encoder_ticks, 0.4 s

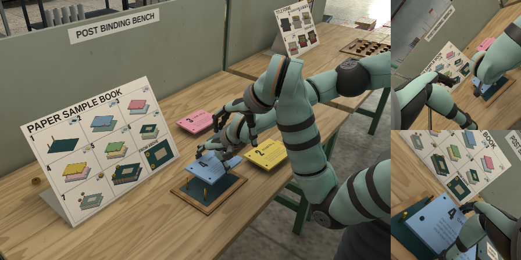R joints 76 -9 -94 30 67 -61 93, 552 103 74, -2 -4 -100, 100 0 -2, 81, tips 13 -16 100, 18 98 98, 3 99 99. L joints 30 -8 6 130 62 -164 69, 427 192 288, 0 0 -100, -100 0 0, 81, tips 13 10 103, 18 -89 104, 3 -90 105. Torso joints 353. Base. Camera 95 729 711, 54 -64 -55, -76 -65 1
2918,1944,984,2394,2806,1354,3104,81,13,-16,100,18,98,98,3,99,99,2385,1955,2116,3529,2757,183,2833,81,13,10,103,18,-89,104,3,-90,105,353,0,0,2048

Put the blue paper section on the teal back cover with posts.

2918,1957,981,2419,2802,1347,3119,81,12,-7,103,17,92,101,3,96,99,2385,1955,2116,3529,2757,183,2833,81,13,10,103,18,-89,104,3,-90,105,353,0,0,2048
